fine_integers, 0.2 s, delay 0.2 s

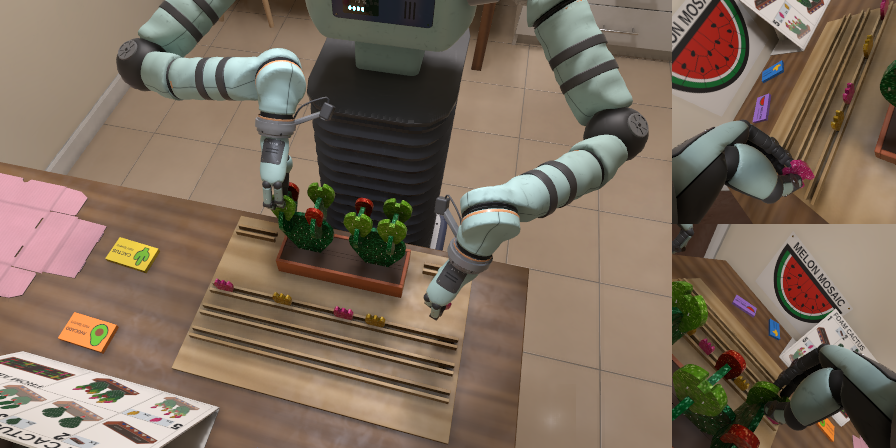R 422 -97 233, 2 -2 -100, 100 3 2, 12, tips 13 27 104, 17 51 105, 4 52 105. L 505 204 150, -20 6 -98, -90 38 21, 5, tips 13 -30 104, 18 -47 105, 3 -48 105. Base. Camera 899 179 934, -53 -20 -83, -27 96 -6
42162,-9673,23319,21713,22307,12,1239,1260,2668,10409,1748,5135,10494,358,5201,10488,50512,20352,15002,16557,-24933,-2437,483,1294,-3014,10380,1759,-4668,10534,329,-4847,10495,0,0,0

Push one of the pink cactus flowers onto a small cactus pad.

45757,-9385,24511,22877,23273,-2539,2068,1260,2238,10406,1749,5641,10498,357,5600,10489,47163,17532,21556,10606,-28469,-2064,0,1280,-3227,10336,1740,-4510,10466,331,-4861,10516,16,4,5
